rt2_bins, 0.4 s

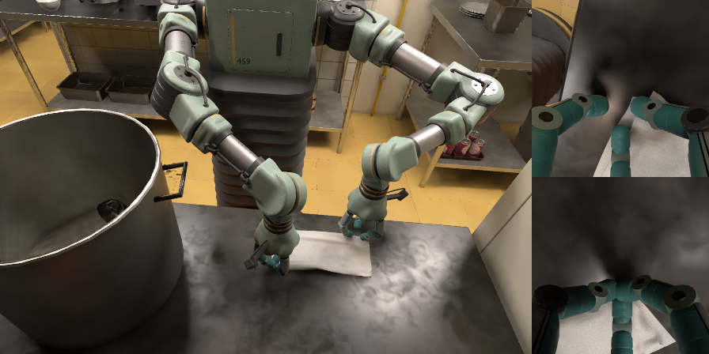R 549 86 19, 0 0 -100, -88 -48 0, 0, tips 0 -10 143, 6 -1 141, -3 4 141. L 434 290 15, 0 0 -100, 65 76 0, 23, tips 0 19 146, 18 -10 147, -17 -9 146. Camera 960 82 693, -72 -4 -70, -9 100 3

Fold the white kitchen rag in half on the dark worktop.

0 128 127 129 128 128 128 221 128 98 142 160 146 149 95 147 149 128 128 135 128 128 128 165 128 139 128 133 125 128 120 123 128
